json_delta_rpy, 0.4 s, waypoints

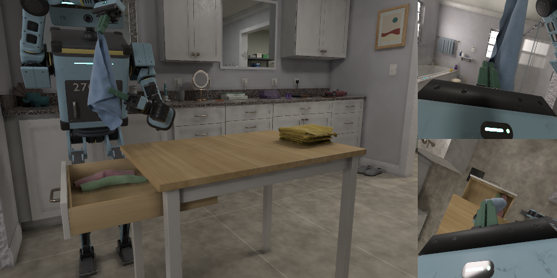R 503 -4 1224, 35 -40 -84, -80 -60 -4, 2. L 538 12 1008, 10 -90 42, -99 -10 1, 2. Base. Camera 1630 -150 1017, -87 45 -18, 46 89 -1

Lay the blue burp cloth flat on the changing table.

{"right": {"position": {"x": 0.0, "y": -2.8, "z": -1.5}, "rotation": {"roll": -0.5, "pitch": -0.7, "yaw": 4.3}, "grip": 0.00}, "left": {"position": {"x": 0.5, "y": 7.2, "z": 1.3}, "rotation": {"roll": 2.0, "pitch": 0.1, "yaw": 0.0}, "grip": 0.04}, "base": {"forward": 0.0, "left": 0.2, "turn_left": 0.0}}
